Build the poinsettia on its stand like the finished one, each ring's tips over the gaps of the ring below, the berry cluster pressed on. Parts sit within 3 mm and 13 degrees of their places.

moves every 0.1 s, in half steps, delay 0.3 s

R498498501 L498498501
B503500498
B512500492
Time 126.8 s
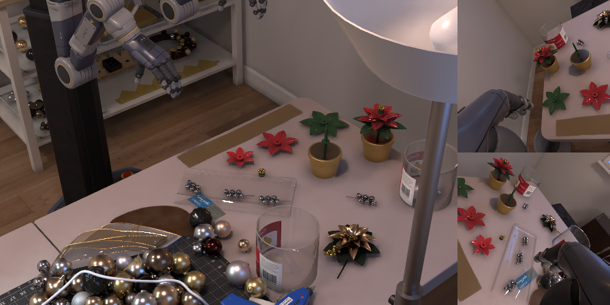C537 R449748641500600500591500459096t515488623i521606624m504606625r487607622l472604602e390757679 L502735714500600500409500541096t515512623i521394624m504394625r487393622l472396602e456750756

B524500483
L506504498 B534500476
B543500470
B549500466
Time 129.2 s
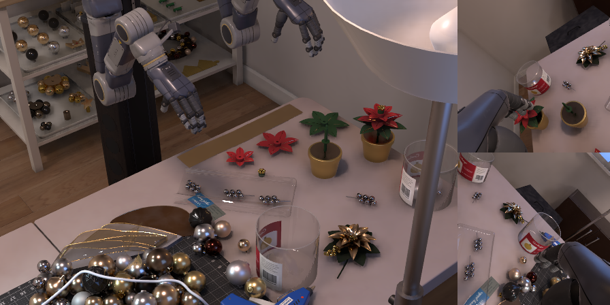C537 R467748604500600500578500438096t515488623i521606624m504606625r487607622l472604602e419757656 L536734662500600500422500562096t515512623i521394624m504394625r487393622l472396602e502750715

Li502500500m502500500r501557481l505543504
Li502500500r502559455l507562480
Lr502536452l505548456
Lr501510469l502520459
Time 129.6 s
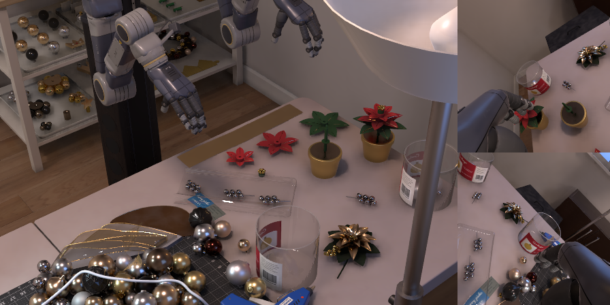C537 R467748604500600500578500438096t515488623i521606624m504606625r487607622l472604602e419757656 L536735662500600500422500562096t515512623i522395624m505394625r487424619l474414609e502750715

Ll500502478
Ll501500495
L500500503t500499500r501500498l501500498
L502506504r501500498l501500498
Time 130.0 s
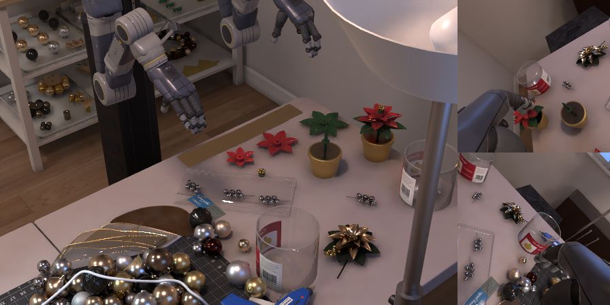C537 R467748604500600500578500438096t515488623i521606624m504606625r487607622l472604602e419757656 L536735662500600500422500562096t515512623i523394624m506394625r489460571l478462564e502750715

L503514508500498500500i500503501m500501500r500499496l500499497
L509524514t500498501i500502501m500502500l500500499
L514534518500496500500t500496501i500504501m500505500l500499499
L517546520500494500500t500492502i500503501m500502500
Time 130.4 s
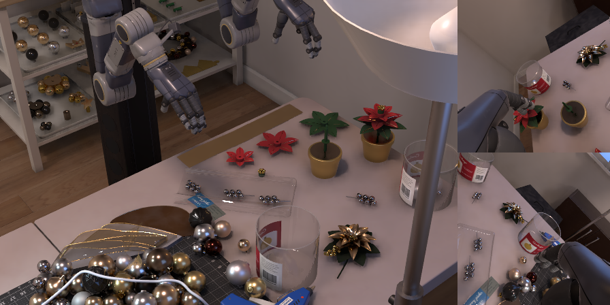C537 R467748604500600500578500438096t515488623i521606624m504606625r487607622l472604602e419757656 L536736663500600500422500562096t515511623i523395624m506394625r490460568l479462561e501750716

L520554523498494499500t500497501i501500500
L522560527498494499500t500497500i501500499m500505500
L523564528500494500500t500497499i500506499
L526568528500492500500i500507499m500505500
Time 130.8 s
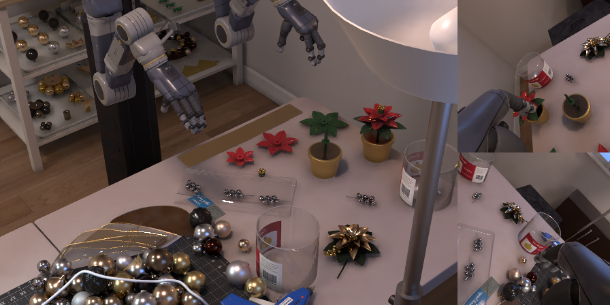C537 R467748604500600500578500438096t515488623i521606624m504606625r487607622l472604602e419757656 L540746667500600500419500559092t515505625i523400626m506397625r490460566l479461560e495754725

L527572529498492499500t500496500i500506499m500505500
L529576531498492499500t500494500i500501499m500505500
L528578532500492500500t500494500i500504500m500510500
L529576534500492500500t500495500m500505500
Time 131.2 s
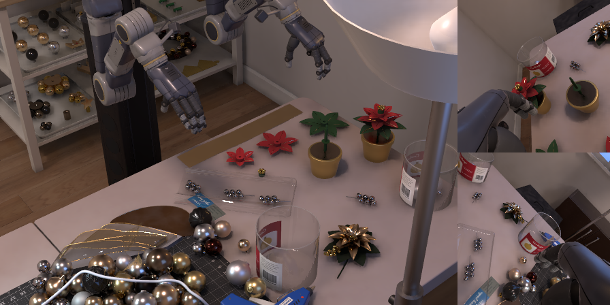C537 R467748604500600500578500438096t515488623i521606624m504606625r487607622l472604602e419757656 L546761673500600500416500555081t515502624i524408626m506404625r490460566l479461560e487757737

L529572531498492499500t500495500i500505500m501505500
L526568528498492499500t500495500i500504500m501505500
L524566527500492500500t500495500i500509500m500505500
L523560525501494498500t500495500i500505500m500505500
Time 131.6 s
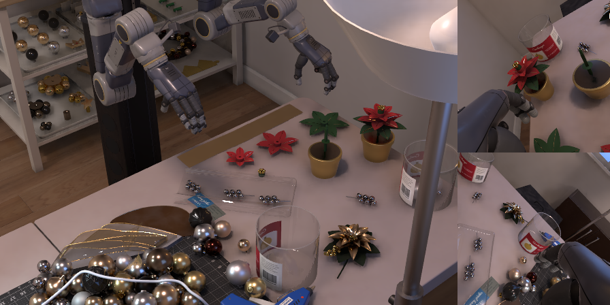C537 R467748604500600500578500438096t515488623i521606624m504606625r487607622l472604602e419757656 L553778679499600500413500550068t515495624i523412626m506412625r490460566l479461560e480757744

L520552523500494497500t500495500i500504500m500505500
L515542519498494499500t500496500i500504500m500505500
L512534516t500496500i500505500m500505500
L508524512500498500500t500496500m500504500
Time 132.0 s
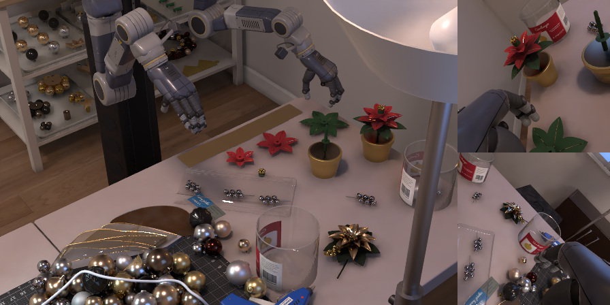C537 R467748604500600500578500438096t515488623i521606624m504606625r487607622l472604602e419757656 L558792685500600500411500545055t515488624i523419626m506418625r490460566l479461560e477757746

L505514507t500495500i500503500
Lt501488499i500506499m500506499r500500497l500500498
L499500502t500499500i501500500m500501500r500501500l500501500
Li500498500m500499500r500500501
